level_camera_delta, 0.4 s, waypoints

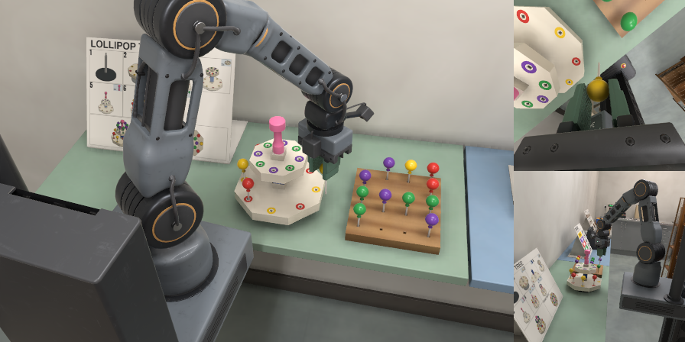R 92 701 782, 0 100 -2, 68 -1 -74, 26. Base. Camera 894, -4 67 74, 100 6 0

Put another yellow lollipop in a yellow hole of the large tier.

R402532518502440501494 B500500500
